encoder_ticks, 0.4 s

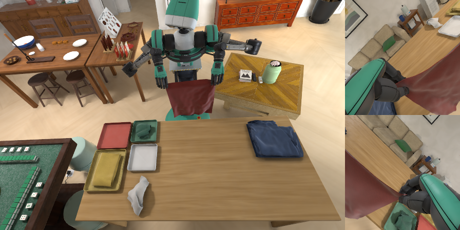R joints 56 51 -31 137 53 -98 47, 425 -146 341, 14 3 -99, 97 20 14, 0, tips 15 55 122, 22 65 125, 4 63 124, -12 60 121, -27 64 109. L joints 79 69 -54 135 66 -81 51, 438 174 346, 14 -3 -99, -97 20 -14, 0, tips 15 -40 125, 23 -51 126, 4 -50 126, -13 -47 121, -28 -49 109. Torso joints 290. Base. Camera 1277 -17 1108, -61 -8 -79, -1 100 -9
2684,2626,1698,3610,2654,929,2586,0,15,55,122,22,65,125,4,63,124,-12,60,121,-27,64,109,2943,2832,1434,3582,2793,1131,2628,0,15,-40,125,23,-51,126,4,-50,126,-13,-47,121,-28,-49,109,290,0,0,2048

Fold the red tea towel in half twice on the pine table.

2582,2668,1678,3641,2581,1011,2596,0,16,55,122,20,61,124,4,64,124,-12,60,121,-27,64,109,2869,2863,1396,3614,2708,1198,2655,0,17,-61,118,20,-38,121,4,-43,123,-13,-47,121,-27,-50,109,290,0,0,2048
